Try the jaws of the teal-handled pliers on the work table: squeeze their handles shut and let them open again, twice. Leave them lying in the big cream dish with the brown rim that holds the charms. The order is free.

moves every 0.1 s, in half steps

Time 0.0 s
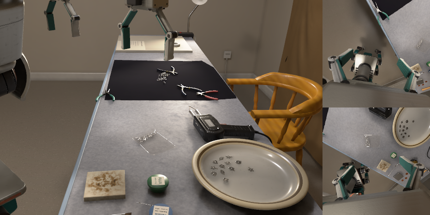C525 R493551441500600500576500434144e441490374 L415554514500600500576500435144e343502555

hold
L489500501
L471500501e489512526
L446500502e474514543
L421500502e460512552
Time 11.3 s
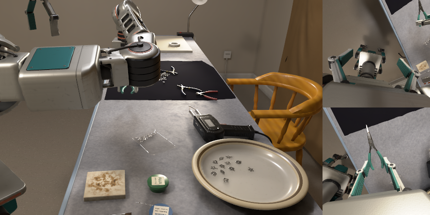C525 R474602508500600501600500496049e490555430 L398554514500600500576500435144e333504566

R588502399498518499500
R589500397498518499500
R589500395498518499500
R588498393498518499500
R587498394498518499500
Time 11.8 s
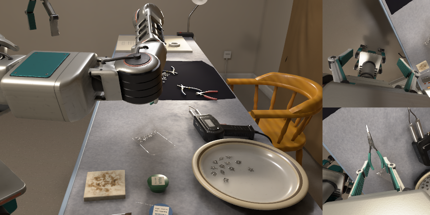C525 R491602487500600500599500484049e491556405 L398554514500600500576500435144e333504566

R586498398500518500500
R588498401500518500500
R590498399498518499500
R592498398499518498500
R591500397499518498500
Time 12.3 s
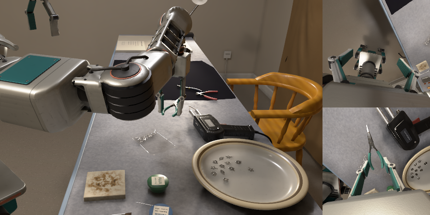C525 R513601463499600500595501469049e487556387 L398554514500600500576500435144e333504566

R591500397499518498500
R589498397498518499500
R586498398500518500500
R584500398500518500500
R584502398499518498500
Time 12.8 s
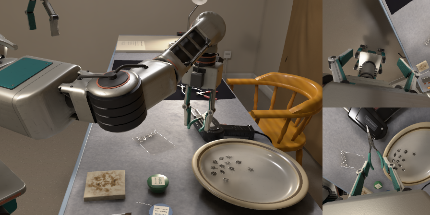C525 R533601440499600501590501456049e483557376 L398554514500600500576500435144e333504566

R587502396499518498500
R591500397499518498500e496492491
R592500400499516498500e501490502
R592502400499514498500e504486509
R590506401499510498500e509494521
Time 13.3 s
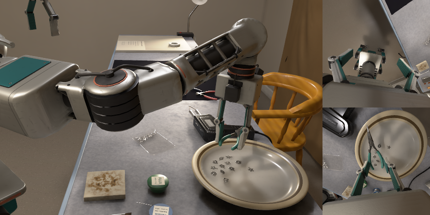C525 R552602418499600501584501446049e483556375 L398554514500600500576500435144e333504566

R585516404e510496525
R576526412e514498533
R559530431
R541528453
R522518477
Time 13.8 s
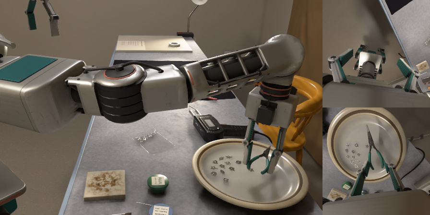C525 R566607402499600500583501444049e486555381 L398554514500600500576500435144e333504566

R511510490
hold
hold
hold
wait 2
R498516501
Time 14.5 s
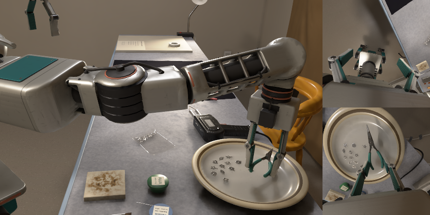C525 R567608401500600500583500444049e486555382 L398554514500600500576500435144e333504566

R495534503
R496552501
R496556499
R498546499
R498532501
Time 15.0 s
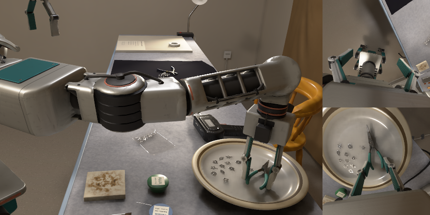C525 R566618401500600500583500444049e485559380 L398554514500600500576500435144e333504566

R499518502
hold
hold
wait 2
R500500500500500500540
R500500500500500500540
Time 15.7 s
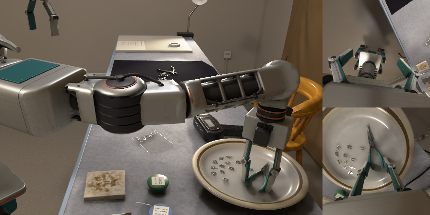C525 R566620402500600500583500444050e485560379 L398554514500600500576500435144e333504566

R500500500500500500540
R500500500500500500538
hold
hold
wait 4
R500500500500500500460
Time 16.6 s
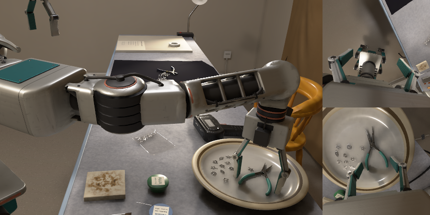C525 R566620402500600500583500444095e485560379 L398554514500600500576500435144e333504566

R500500500500500500460
R500500500500500500460
R500500500500500500460
R500500500500500500490
R500500500500500500490
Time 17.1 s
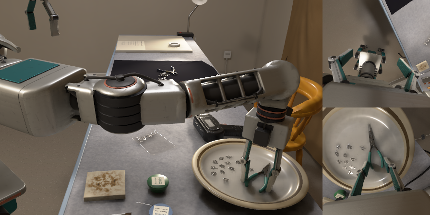C525 R566620402500600500583500444057e485560379 L398554514500600500576500435144e333504566

R500500500500500500490
R500500500500500500490
R500500500500500500490
R500500500500500500490
R500500500500500500490
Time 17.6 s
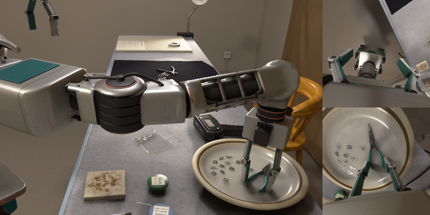C525 R566620402500600500583500444050e485560379 L398554514500600500576500435144e333504566

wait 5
R500500500500500500540
R500500500500500500540
R500500500500500500540
R500500500500500500540
R500500500500500500525
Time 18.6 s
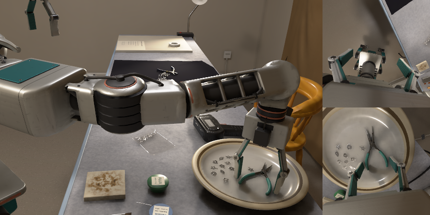C525 R566620402500600500583500444090e485560379 L398554514500600500576500435144e333504566

hold
hold
hold
R500490500
R500474500
R498448499
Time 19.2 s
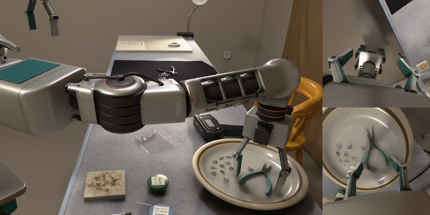C525 R566618402500600500583500444095e485559379 L398554514500600500576500435144e333504566

R494422498
R490404499500500500524
R485394500
R483404502500500500540
R483424502500500500540
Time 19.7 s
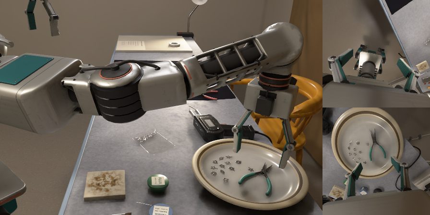C525 R564599401500600501583500444111e484553379 L398554514500600500576500435144e333504566

R487454501499500502533
R494478500
R498494501
hold
hold
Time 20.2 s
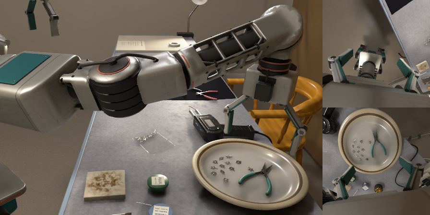C525 R562593402500600501583501444144e484551379 L398554514500600500576500435144e333504566

hold
R500500500
hold
hold
hold
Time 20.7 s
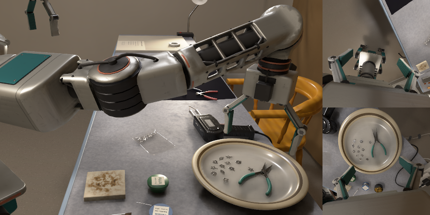C525 R562593402500600500583501444144e484551379 L398554514500600500576500435144e333504566

hold
hold
hold
hold
hold
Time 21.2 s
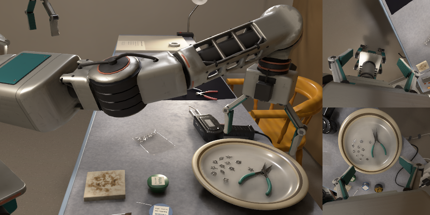C525 R562592402500600500583501444144e484551379 L398554514500600500576500435144e333504566

done
